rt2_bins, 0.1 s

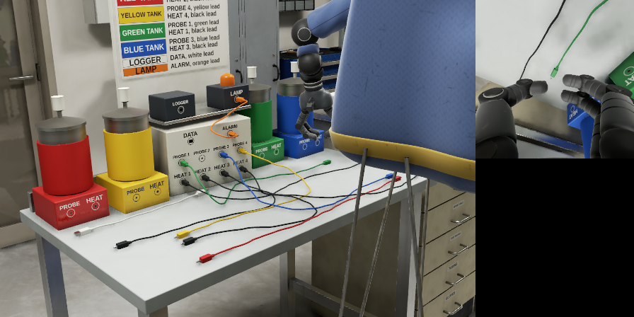R 677 -673 104, -4 -23 -97, 97 22 -9, 23, tips 0 -23 158, 15 22 160, -15 22 160. Base. Camera -269 896 575, 62 -73 -28, -77 -64 -3

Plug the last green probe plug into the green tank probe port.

0 129 124 120 131 126 116 217 128 128 128 128 128 128 128 128 128 128 128 128
